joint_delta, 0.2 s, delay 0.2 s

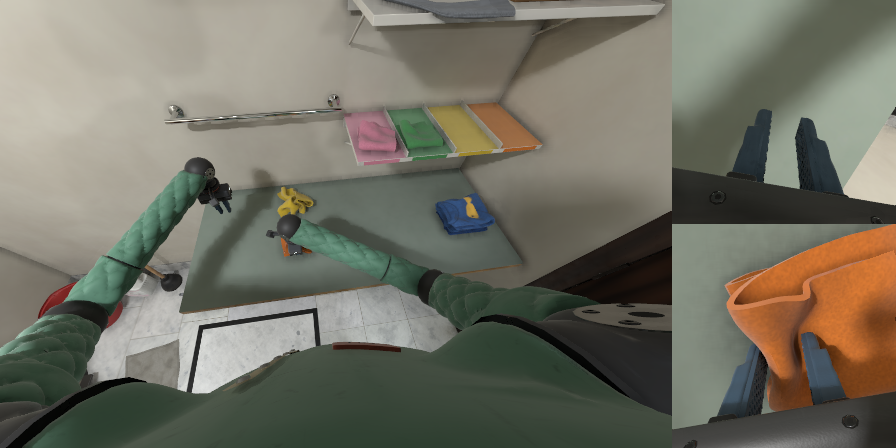R joints 25 15 -59 101 20 -95 150, 609 79 780, 17 0 -99, 99 0 17, 30. L joints 31 40 -35 93 48 -98 34, 774 355 881, 0 0 -100, -9 100 0, 22. Torso joints 854. Base. Head -9 54. Camera 134 -7 1602, 57 -9 -82, -15 -99 0

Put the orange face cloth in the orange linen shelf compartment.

R501498504496507498496477 B500500500 E500499
